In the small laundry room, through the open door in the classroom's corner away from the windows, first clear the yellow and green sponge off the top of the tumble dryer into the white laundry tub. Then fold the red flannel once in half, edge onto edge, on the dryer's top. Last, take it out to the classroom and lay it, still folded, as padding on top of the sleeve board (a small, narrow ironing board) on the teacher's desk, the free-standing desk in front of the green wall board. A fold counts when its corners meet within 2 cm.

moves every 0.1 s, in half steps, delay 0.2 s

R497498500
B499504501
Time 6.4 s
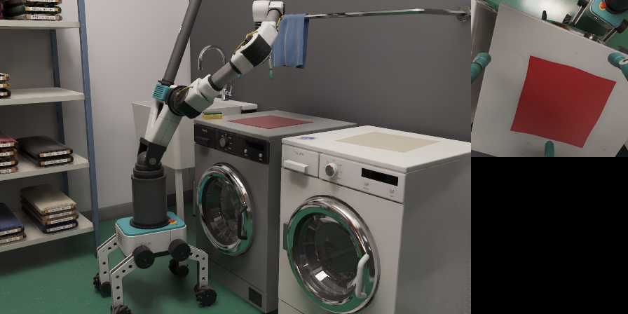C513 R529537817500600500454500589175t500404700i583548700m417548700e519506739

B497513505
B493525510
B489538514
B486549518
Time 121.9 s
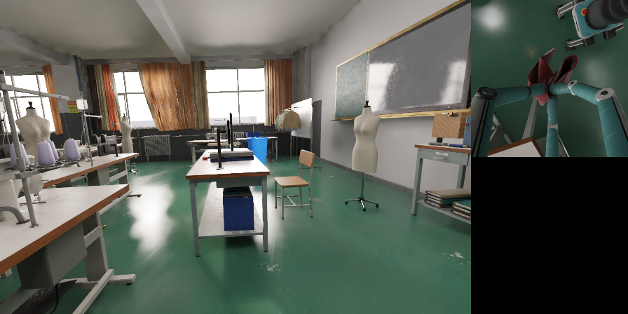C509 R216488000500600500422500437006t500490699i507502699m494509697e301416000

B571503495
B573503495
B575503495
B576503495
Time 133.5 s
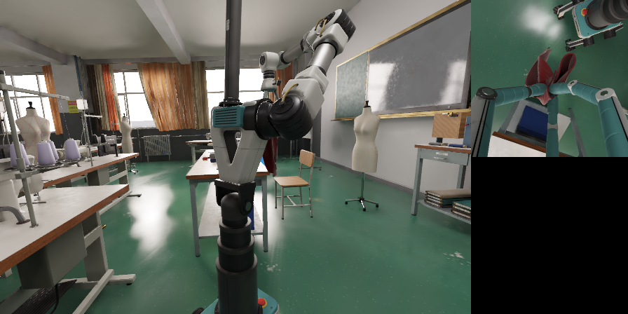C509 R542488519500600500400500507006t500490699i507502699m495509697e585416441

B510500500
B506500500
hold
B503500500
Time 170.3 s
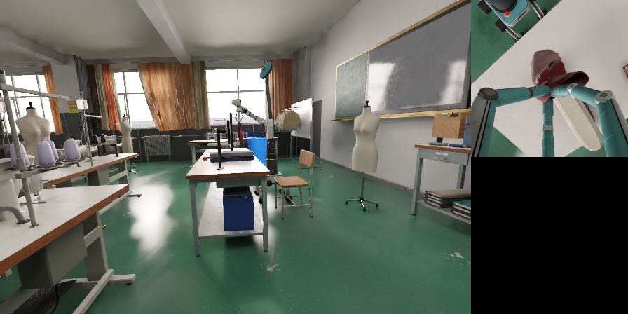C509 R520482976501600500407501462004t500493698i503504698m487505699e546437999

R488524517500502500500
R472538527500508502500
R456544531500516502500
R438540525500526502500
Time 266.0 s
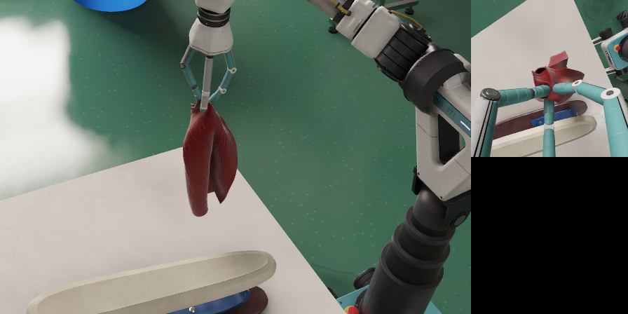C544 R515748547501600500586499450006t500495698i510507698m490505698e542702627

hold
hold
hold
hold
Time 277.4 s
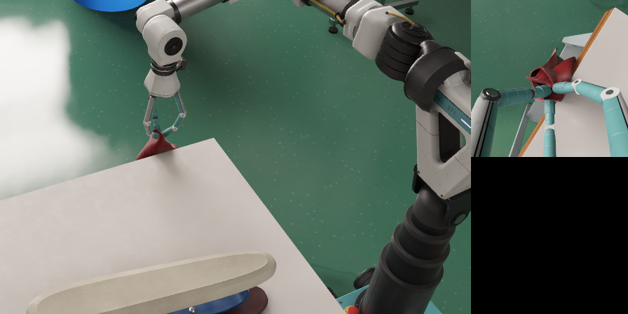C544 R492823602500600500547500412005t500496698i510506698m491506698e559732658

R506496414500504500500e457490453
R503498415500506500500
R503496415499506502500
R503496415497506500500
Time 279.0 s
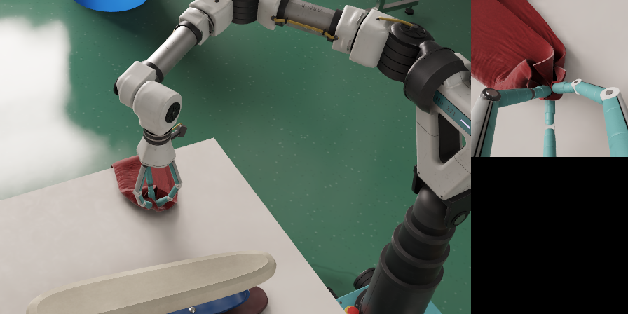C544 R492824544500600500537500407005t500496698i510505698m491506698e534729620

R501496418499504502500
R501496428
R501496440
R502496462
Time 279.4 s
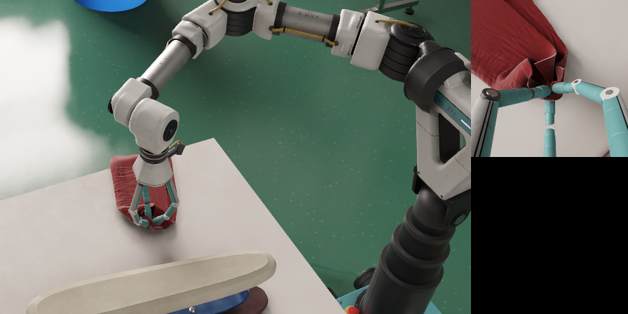C544 R491823529500600500535500406005t500496698i510505698m491506698e530730608

hold
hold
hold
hold
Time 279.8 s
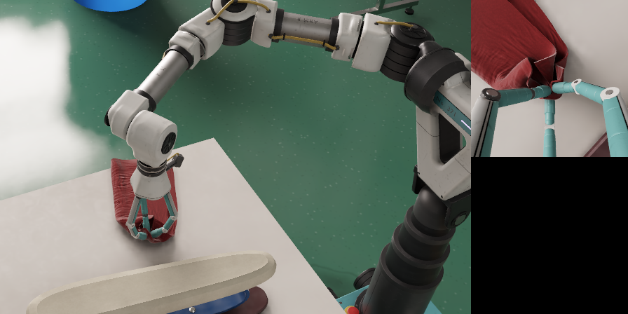C544 R491823522500600500534500406005t500496698i510505698m491506698e529730600

hold
hold
R503498500
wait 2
R503500495507498500500
R502504490514492500500
R503508482524486500500
R502510480530482502500
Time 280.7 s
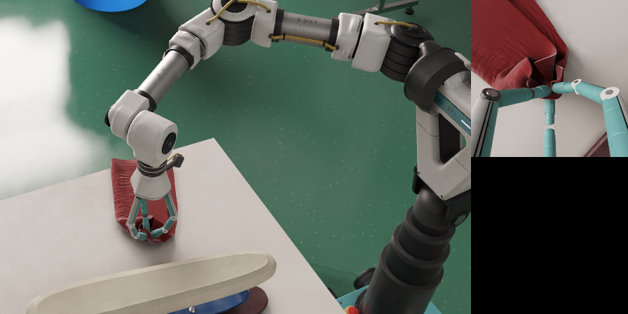C544 R491823522500600500534500406005t500496698i510505698m491506698e529730600

R503512478535482502500
R503514475536480501500
R502518472536480498500
R502520472534480497500
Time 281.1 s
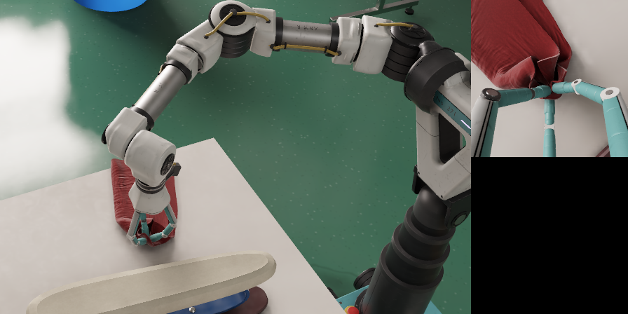C544 R491826520499599516543515411005t500496698i510505698m491506698e528730587

R503518475528482498500t500506498
R504514481521486498500
R504508488514490498500
hold
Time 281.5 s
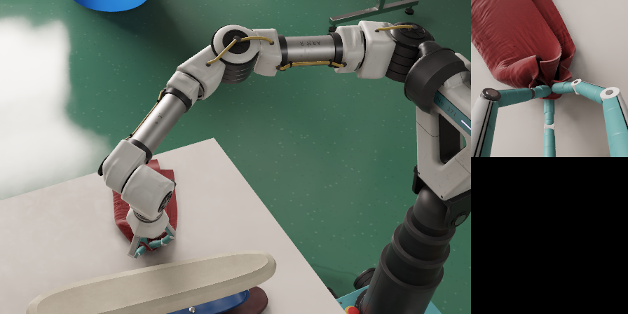C544 R491829516498594535553531421005t500496698i510505698m490505698e530733568

hold
hold
hold
Rt500504498i493497498m506497497
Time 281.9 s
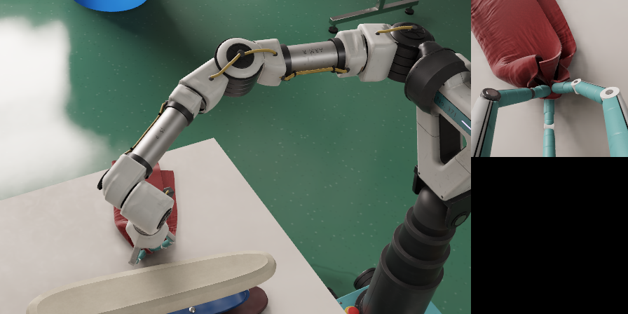C544 R491830515498591541557535425005t500495698i510505698m490505698e531734562

Rt500497500i499500500m501500499
Rt500489501i505504501m495503501
Rt500487501i506505501m494505501
Rt500488501i506505502m494505501
Rt500495501i505504502m497502501
Rt500499500
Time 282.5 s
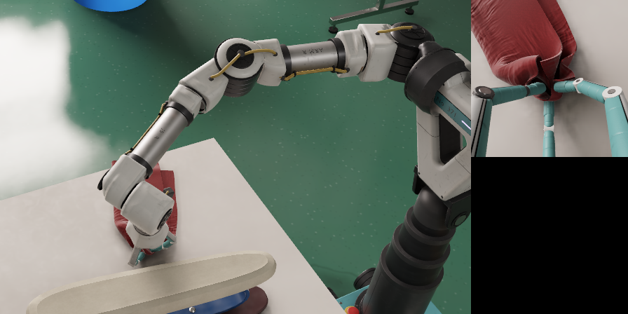C544 R491830515498591541557535425019t500485699i514508698m486508699e531734562

Rt500501500
hold
Rm499500500
hold
Ri501501500
Rt500497500i503503500m497502500
Rt500492500i508506500m492505500
R504496498i509506500m491506500
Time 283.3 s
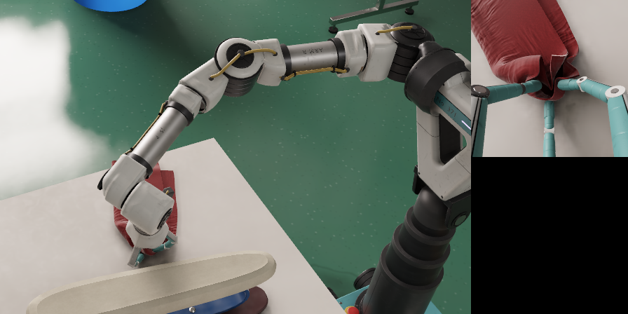C544 R491830515498591541557535425027t500480700i518510700m483509700e531734562

R505496496i507505499m491506500
R506496495m492505501
R506496495i499499500
R506496495t500504499i496497499m502500500
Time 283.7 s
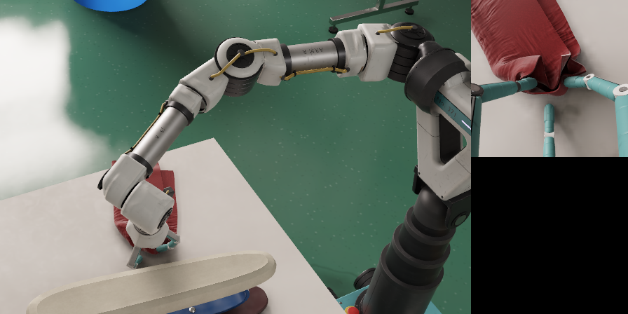C544 R491830515498591541557535425043t500473700i526516699m478513698e531734562

R506496495t500510498i489492498m511495498
R506494495t500514496i483490495m519490495
Ri487492497m514492497
Rt500502501i499499501m502499501
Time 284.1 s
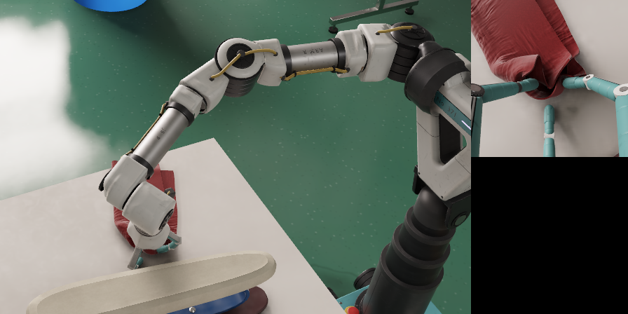C544 R491829514498591540557535425035t500478698i522513698m480512698e531734561

Rt500497503i505503503m495503503
Rt500499502i504502502m496502502
Rt500490502i508505503m489506503
Rt500488501i509505502m488507502
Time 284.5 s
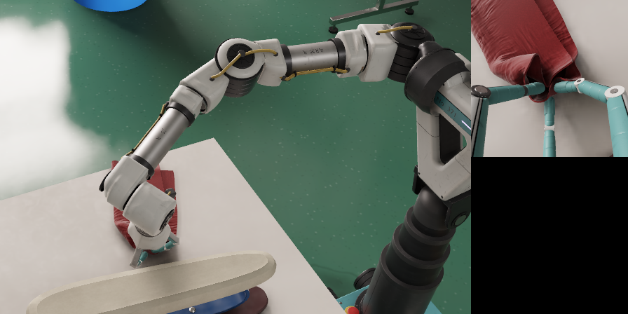C544 R492829514498591541557535425016t500485698i514508697m489506697e531734561

Rt500497501i501501501m496502501
R503486500t500498500i502501500m497502500
R503468500t500493500i506504500m494504500
R503446502t500486500i512507500m488507500
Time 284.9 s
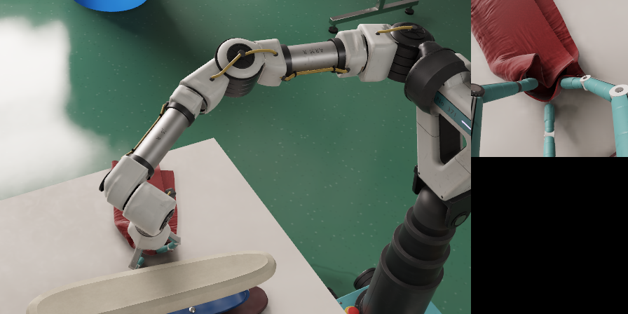C544 R492829514498591541557535425037t500475700i521512700m478513699e531734561

R505430506497502500500t500486500i513507500m488507500
R506420519493502500500
R510414534486504500500e487444579
R514412561478504500500i501501500
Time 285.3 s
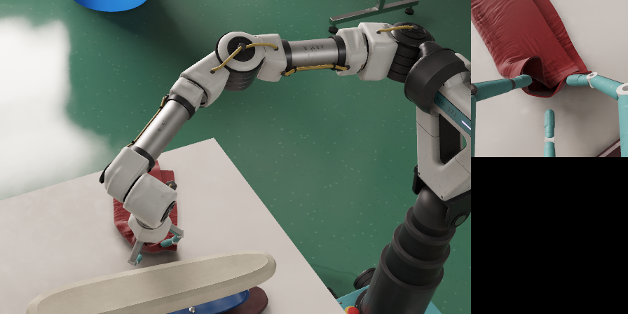C544 R492822514497592540557534425062t500462700i532518700m468519699e531730563

R518412583468506500500
R522416601467508499500
R526424610468508497500
R528438617475506497500
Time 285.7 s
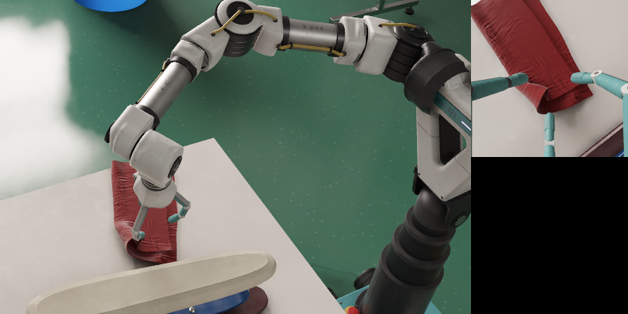C544 R493808522497596529555526421069t500459700i536521700m465521699e529720582

R529450620480504498500
R530456621484504499500
R529458623485504497500
R528460617487504498500
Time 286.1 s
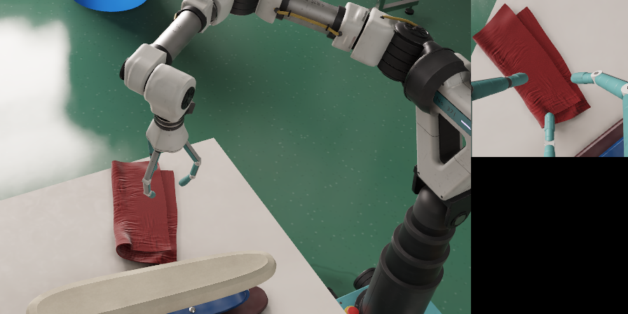C544 R498797541498599513552512415069t500459700i536521700m465521699e533716614

R526462610488502496500
R522468591490502498500
R518476569
R513486541496502499500
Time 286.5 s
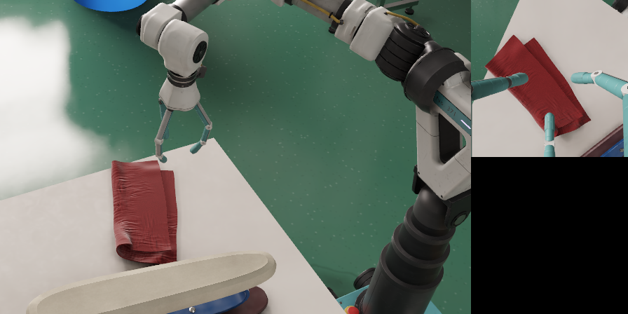C544 R502791560499600503550503414069t500459700i536521700m465521699e543719637

hold
R504494505500500500500
R503496500
hold
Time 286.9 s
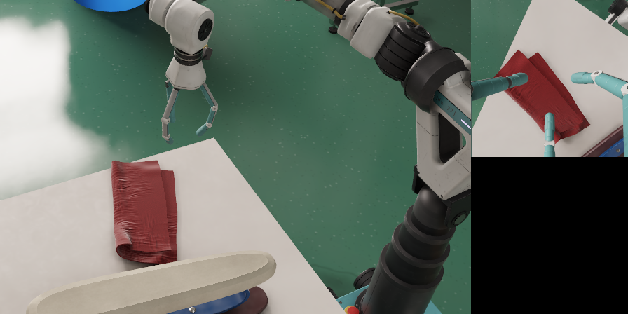C544 R505788569500600499549500413069t500459700i536521700m465521699e549721647

hold
R493510507500504500500t500504500i496498500m503498500
R481524513500508500500t500505500m504497500e501504506
R461548524500512500500t500505500i496497500m504497500e499510502
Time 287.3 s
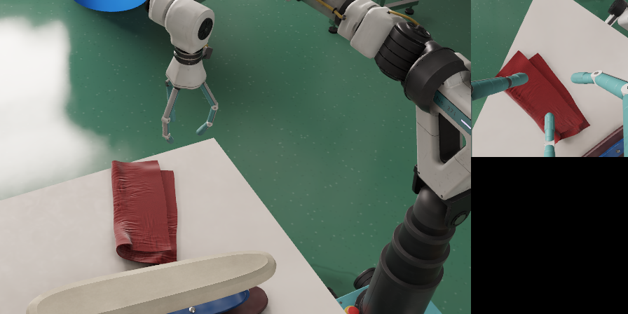C544 R505788570500600500550500413069t500459700i536521700m465521699e549721647

R448564532500516500500i497498500e499512502
R437580539500520500500t500508498i490494498m510495498
R430584544500522500500t500503499i497498499m503499499
R431584542500522503500t500499500i502501500m499501500
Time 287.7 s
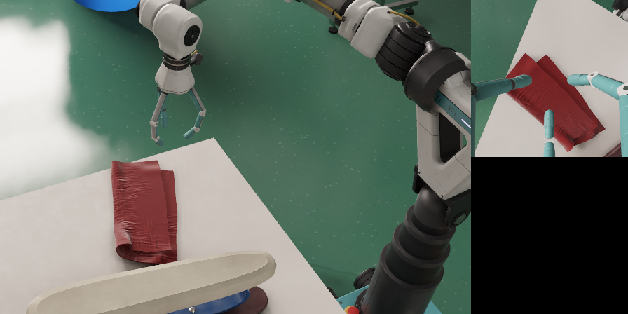C544 R498796574500600500543500410057t500465700i530517700m469517699e549722647

R438578540500520503500t500496501m496502501
R449562531500516503500
R464542524500512503500
R481522513
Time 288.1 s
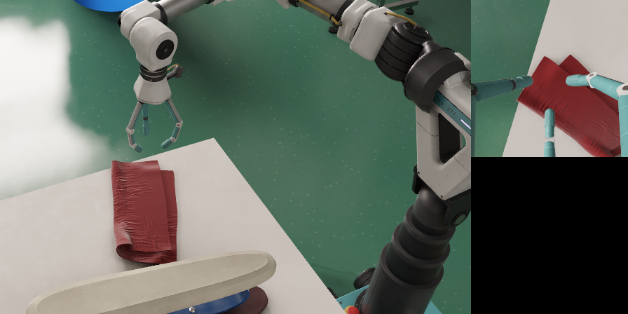C544 R486811581501600500531500405055t500466699i529517699m471517699e548726645

hold
hold
hold
R504510505500500500500
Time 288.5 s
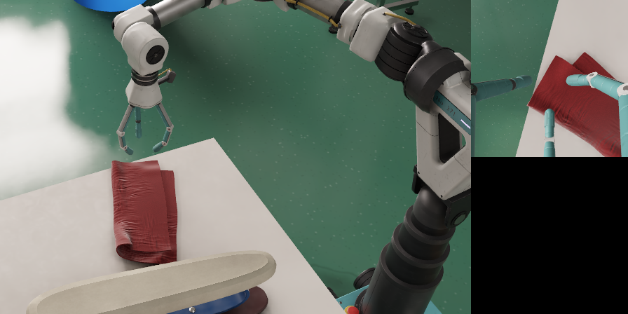C544 R482816584500600500528500404055t500466699i530517699m471517699e547728644

R503524509
R504540515
R504546515
R504542512
R503536509
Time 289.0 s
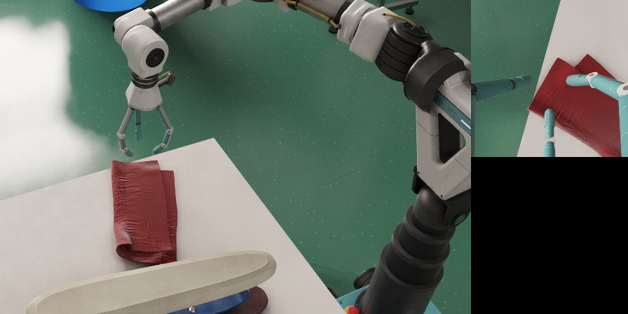C544 R482819585500600500528500404055t500466699i530517699m471517699e547729644

R504532505
R503530502
R504530501
R503526500
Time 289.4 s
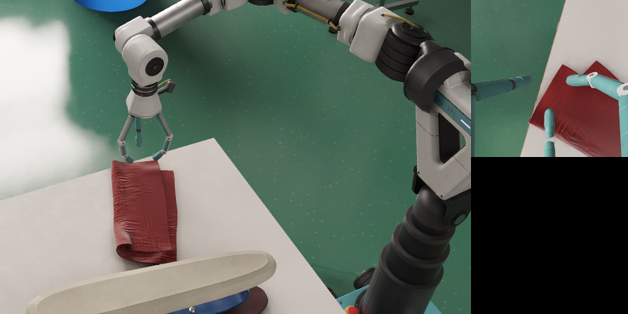C544 R482826587500600500528500404055t500466699i530517699m471517699e547731645

R503518500
R503508500
Rm499501501
Rm498501502
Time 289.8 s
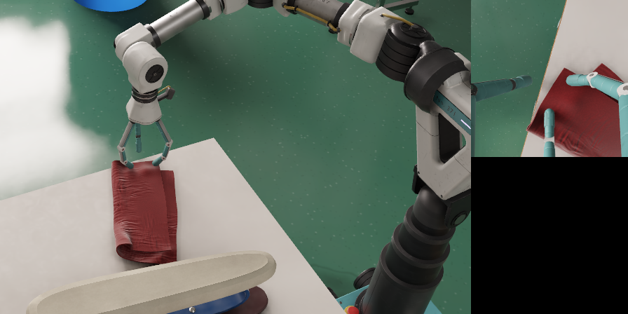C544 R482831587500600500528500404055t500466699i530517699m471516698e546732644

Ri500501501m498502502
hold
Rt500505500i496499500m503499501
R504506498i495498500
Rt500505500m503498501
R507506497t500504500i496498500m503499501
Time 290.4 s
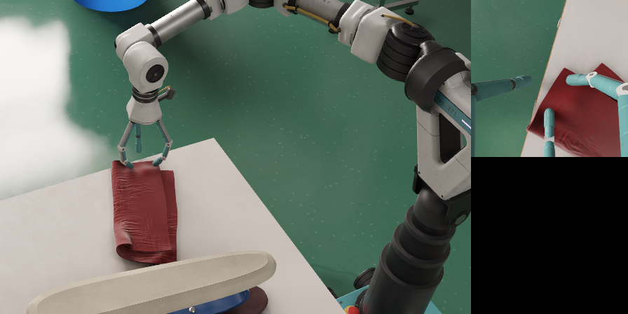C544 R482831587499600499528499404053t500467699i530516700m472516699e547732644

R507506497t500504500i496498500m504499501
Rt500504500i496498500
R507506497t500504500i496498500
R507506497t500504500i496498500m505500500
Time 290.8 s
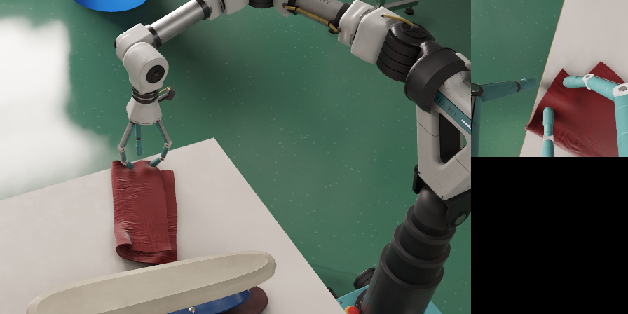C544 R482831586499600499528499404044t500474699i525514699m473513699e546732644

R507506497t500504500i496498500
R507506497t500504500i496498500m504501501
R507504497t500504500i496498500m504501501
R508504496t500504500i496498500m504501501
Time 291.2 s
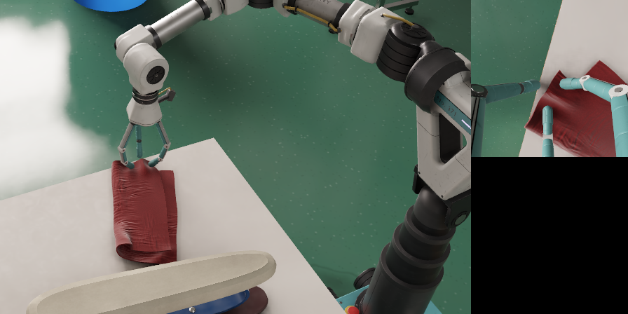C544 R482831585499600499527500404035t500479699i520511699m475512698e546732644

Rt500504500i496498500m504501501
R506506495t500504500i496498500m504501501
Rt500504500i496498500m504501501
R506506495t500504500i496498500m504501501
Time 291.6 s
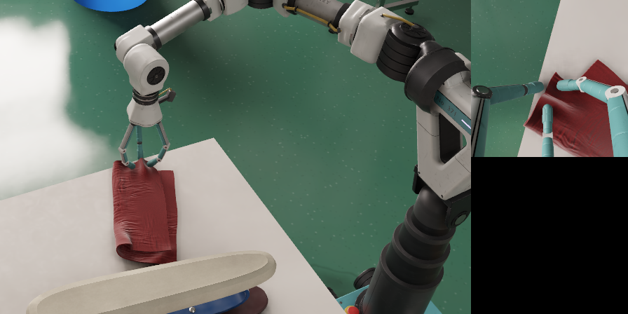C544 R482831585499600499527500404026t500485699i516509699m477510698e546732643

Rt500504500i496498500m504501501e494496491
Rt500504500i496498500m504501501
Rt500504500i496498500m504502501
Rt500504500i496498500m504502501
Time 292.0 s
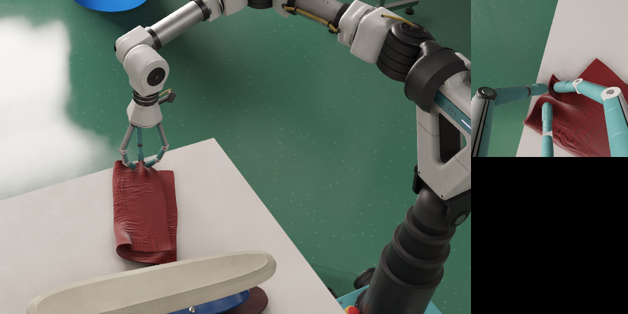C544 R482831584499600499527500404018t500490699i512506699m479508698e546732643

Rt500505500i496498500
Rt500505500i496497500m504501501
Rt500506500i495497500m504501501
Rt500507499i495496499
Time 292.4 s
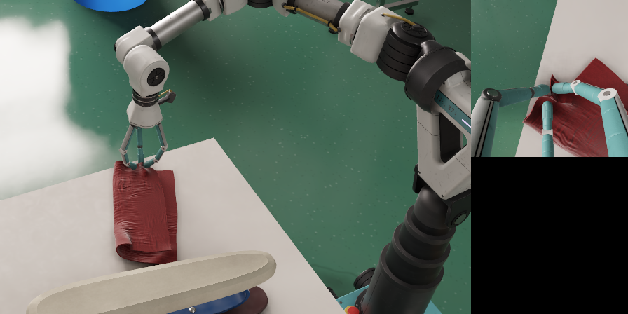C544 R482831584499600499528500404012t500494700i509506700m481508699e545731643

Rt500503499i499498499m505500501
Ri499498499
R507504500t500507497i494495497m504500499
R509492497t500513495i487491495m511497497
R515476493t500517493i482488492m515494495
R525468488501504498500t500514494i484489493m511495496
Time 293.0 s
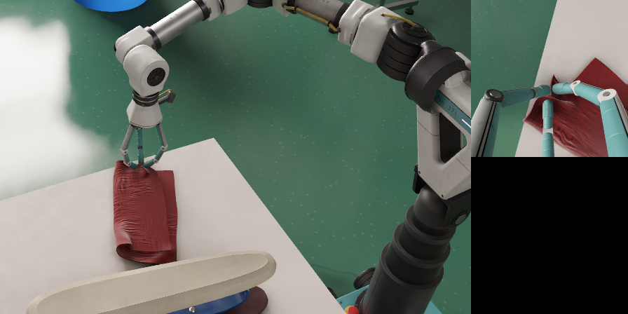C544 R483831584499600500528500404009t500496700i508507700m484507699e545731643

R537468485500508500500t500512495i486489494m507497497
R549482483500514500500i487489495m506497498
R548492480500516500500t500511496i487490495
R539498476500518500500i488490495m505498498
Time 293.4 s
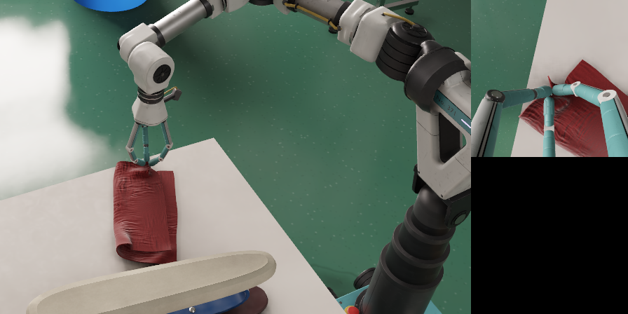C544 R487827582500600500525500403004t500498700i507507699m489506697e546730644

R525500474500516500500
R514500480500512500500
Rt500510496
hold
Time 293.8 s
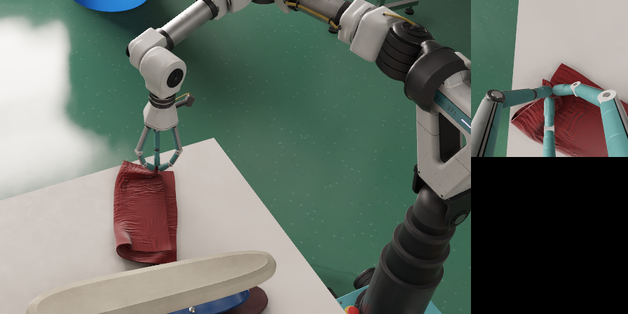C544 R492827578499600500515500401004t500498700i507507700m489506697e547730645

hold
R501506498
R501514498
R502520497
R504520498
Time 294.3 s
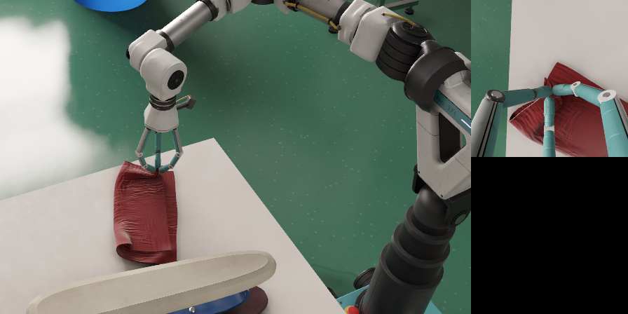C544 R493827577500600500513500401004t500498700i507507700m489506697e547730645

hold
Rm505498499
hold
hold
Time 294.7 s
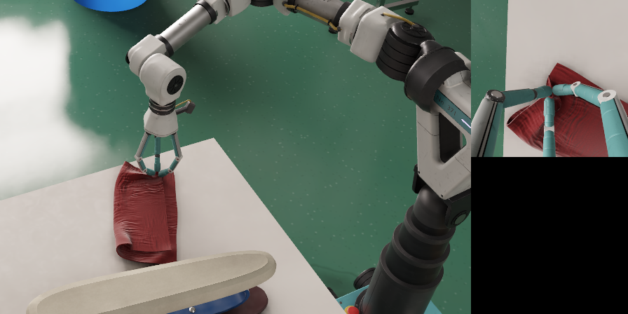C544 R493830577500600500514500401004t500498700i507507700m489506697e546731644

Rt500508497i490491496m504498499
Rt500498499i498496498m500500501
Rt500487500i506501500m496503502
Rt500484500i509503500m495504503
Rt500486500i510504501m494505503
Rt500495500i508503501m493505503
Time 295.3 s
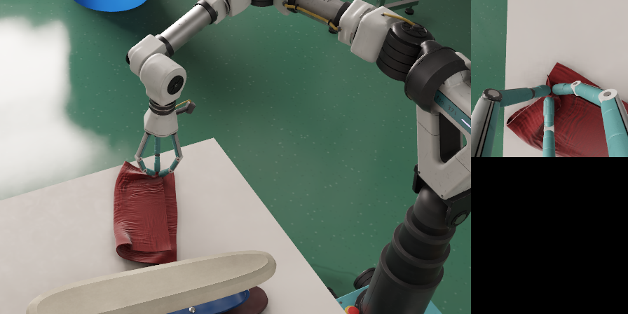C544 R493830577499600500514500401008t500492699i509507699m489506697e546731644

Ri502500500m492506503
Rt500501500i499499500m491506504
Rm491507504
Rm490507504
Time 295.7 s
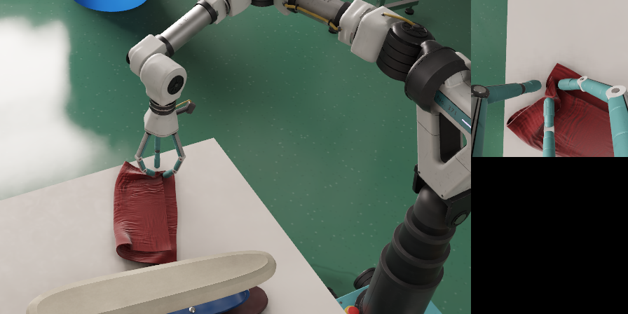C544 R493830577499600500513500401023t500480700i518510700m487507698e546731644

Rm490508504
Rm489508504
Rm489508504
Rm488509504
Rt500498500i502502500m486510504
R502504501t500492500i507504500m480513503
R500504503t500487500i511507500m474516503
R499504504t500488500i511506500m472517502
R499504504m477514501
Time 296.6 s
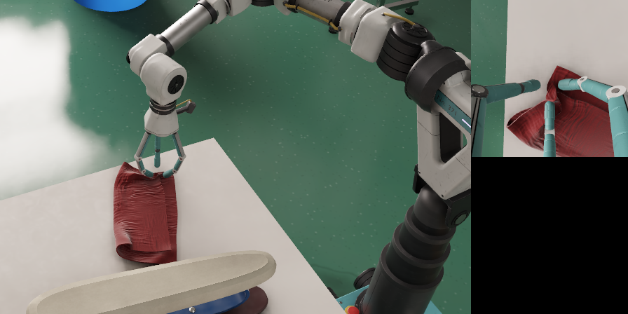C544 R493830577499600500513500401033t500477700i520511700m481512699e547731644

R501504506
R501504506m489505501
R501504506m494502501
R501504506m497499501
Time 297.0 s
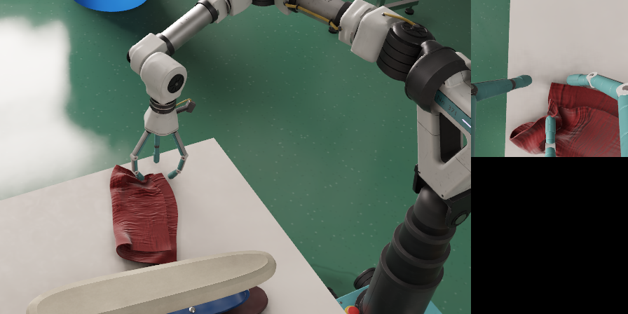C544 R493830578499600499514499401065t500465700i531517700m460525699e547731645

R500504507m499497501
R501504508m501495502
R501502508m503494502
R501502508m505492501
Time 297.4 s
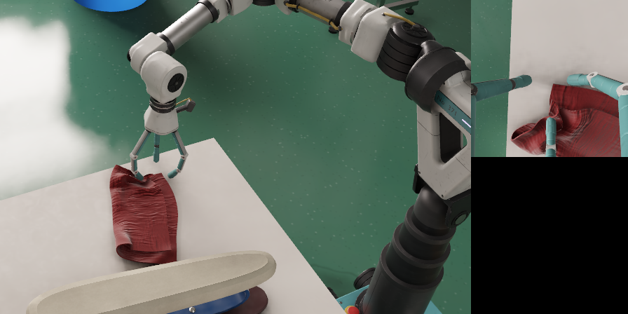C544 R492830579499600499514499401066t500465700i531517700m459526700e547731645

Rm506491500
Rm507490500
Rm507491500
R505504503m507492500
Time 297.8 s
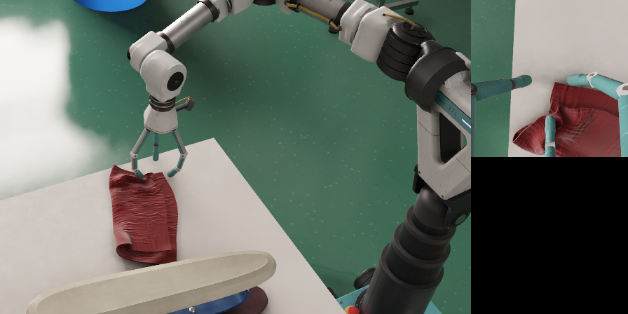C544 R492830579499600499514499401064t500465700i531517700m462523700e548731646

Rm507494499
Rm506495499
Rm506496499
hold
